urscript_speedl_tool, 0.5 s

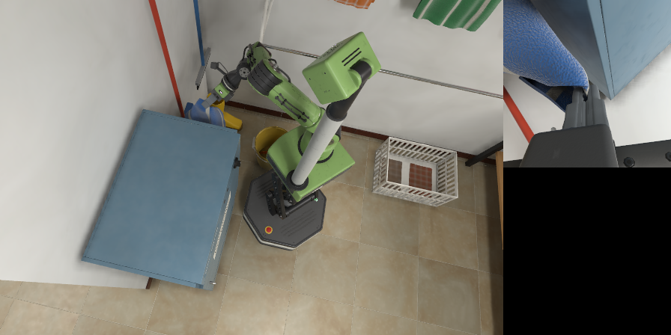R -116 1114 714, -68 68 -27, -25 -56 -79, 4. Camera 2282, 6 93 37, 100 -6 0

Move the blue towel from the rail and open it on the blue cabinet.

speedl(in_tool([0.000, 0.000, 0.000, 0.00, 0.00, 0.00]), a=5)
rq_move(254)
